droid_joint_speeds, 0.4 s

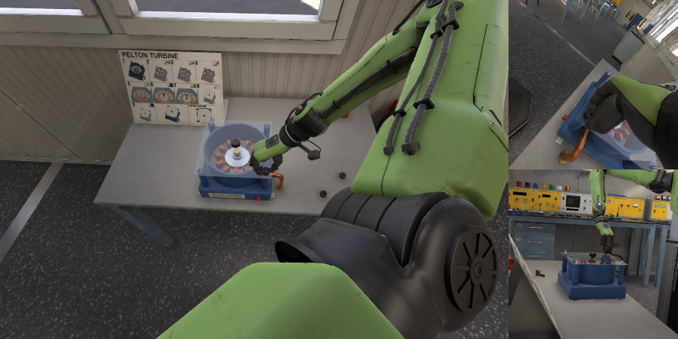R joints -53 114 117 5 69, 373 -293 176, 0 -1 -100, 57 82 -1, 17, tips 15 30 124, 24 63 125, 5 62 125, -11 43 56. Torso joints 745. Base. Head -37 57. Camera 105 -43 746, 43 -33 -84, -61 -80 0

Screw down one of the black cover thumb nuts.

[0.05, -0.20, 0.24, -0.60, 0.37, 0.98, 0.001, 0.014, -0.007, -0.003, -0.007, -0.002, 0.000, -0.006, -0.004, 0.000, 0.000, 0.000, 0.001, 0.000, 0.000, 0.000, 0.00, 0.00]
